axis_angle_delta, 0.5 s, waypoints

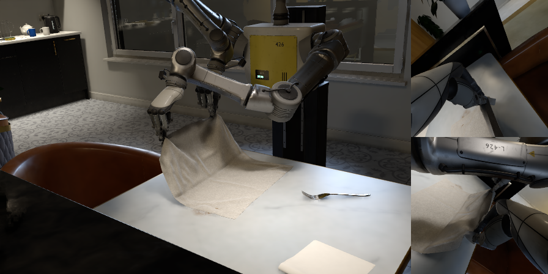R 516 -18 177, 1 0 -100, 100 7 1, 0, tips 17 41 134, 21 54 135, 7 48 67, -11 47 60. L 781 0 178, 1 0 -100, -100 -7 -1, 0, tips 17 -42 136, 18 -57 136, 7 -48 68, -11 -47 60. Camera 1631 878 588, -72 -61 -33, -62 78 -6

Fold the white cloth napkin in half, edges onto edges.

right position: -0.7 10.6 -0.5; rotation: -0.04 0.09 1.00 0.5; thumb: 0.2 1.7 -0.6; index: 0.0 -1.7 -0.8; middle: 0.0 0.0 0.0; ring: 0.0 0.0 0.0
left position: -0.7 11.0 -0.6; rotation: -0.30 0.86 0.41 0.2; thumb: 0.3 -2.4 -0.9; index: 0.4 2.2 -0.9; middle: 0.0 0.0 0.0; ring: 0.0 0.0 0.0
